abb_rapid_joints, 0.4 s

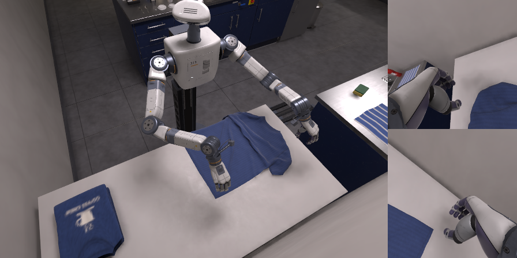R joints 64 30 -56 78 41 -74 38, 711 -192 206, 0 0 -100, 100 0 0, 38, tips 15 21 124, 21 74 125, 4 73 125, -12 74 122, -28 76 109. L joints 55 32 -33 75 24 -83 41, 712 341 208, 1 0 -100, -91 -42 -1, 40, tips 15 -19 125, 21 -74 125, 4 -75 125, -13 -75 122, -28 -77 109. Torso joints 755. Base. Camera 996 -490 1183, -52 27 -81, 46 89 0
T_ROB_R: MoveAbsJ [64.2,30.5,-55.9,77.7,41.0,-73.7,38.0], vmax, fine, tool0;
T_ROB_R: g_MoveTo 37.6;
T_ROB_R: Set_thumb [14.9,20.7,124.2];
T_ROB_R: Set_index [21.0,73.5,125.0];
T_ROB_R: Set_middle [4.0,73.1,124.9];
T_ROB_R: Set_ring [-12.4,73.7,121.9];
T_ROB_R: Set_little [-27.6,76.3,109.2];
T_ROB_L: MoveAbsJ [54.5,32.2,-33.4,74.7,24.0,-83.2,40.9], vmax, fine, tool0;
T_ROB_L: g_MoveTo 40.0;
T_ROB_L: Set_thumb [15.3,-19.5,124.6];
T_ROB_L: Set_index [21.0,-74.3,125.2];
T_ROB_L: Set_middle [3.5,-74.6,125.4];
T_ROB_L: Set_ring [-12.8,-74.7,121.9];
T_ROB_L: Set_little [-27.7,-76.8,109.4];
Set_torso [754.7];
Set_base [0.0,0.0,0.0];

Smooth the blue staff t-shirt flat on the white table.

T_ROB_R: MoveAbsJ [64.7,30.5,-56.1,77.8,41.3,-73.9,38.0], vmax, fine, tool0;
T_ROB_R: g_MoveTo 37.7;
T_ROB_R: Set_thumb [14.9,20.6,124.2];
T_ROB_R: Set_index [21.0,73.6,124.9];
T_ROB_R: Set_ring [-12.5,74.5,121.9];
T_ROB_R: Set_little [-27.6,77.0,109.2];
T_ROB_L: MoveAbsJ [55.0,32.2,-33.5,74.8,24.3,-83.6,40.9], vmax, fine, tool0;
T_ROB_L: Set_thumb [14.7,-19.2,124.6];
T_ROB_L: Set_index [21.0,-74.2,125.2];
T_ROB_L: Set_middle [3.5,-74.6,125.5];
T_ROB_L: Set_ring [-12.8,-75.3,121.9];
T_ROB_L: Set_little [-27.6,-77.0,109.4];
Set_torso [712.7];
Set_base [-0.1,0.0,0.0];
